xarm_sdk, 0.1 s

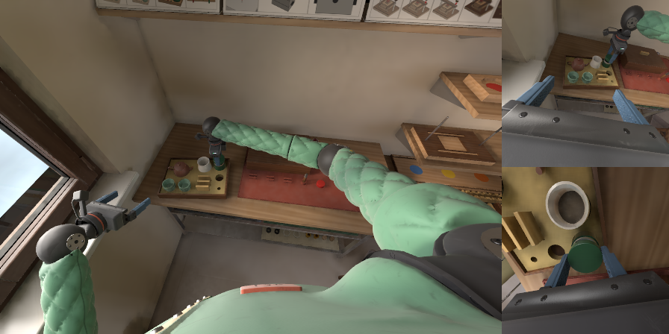R 805 -5 92, 1 0 -100, 97 -25 1, 57. L 532 297 286, 78 -37 -50, -43 -90 0, 110. Base. Head -13 52. Camera 134 -15 870, 59 -14 -79, -22 -97 0
right.set_servo_cartesian([805.1, -5.1, 92.3, 179.7, -0.4, 75.6])
right.set_gripper_position(440)
left.set_servo_cartesian([531.9, 296.8, 286.0, 179.9, -59.7, -25.6])
left.set_gripper_position(850)
base.move(0.0, 0.0, 0.0)
head.move(-12.9, 52.1)

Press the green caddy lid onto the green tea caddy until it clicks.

right.set_servo_cartesian([805.2, -4.6, 87.0, 179.6, -0.4, 75.6])
right.set_gripper_position(392)
left.set_servo_cartesian([531.9, 296.7, 286.0, 180.0, -59.7, -25.7])
base.move(0.0, 0.1, 0.0)
head.move(-12.8, 52.0)
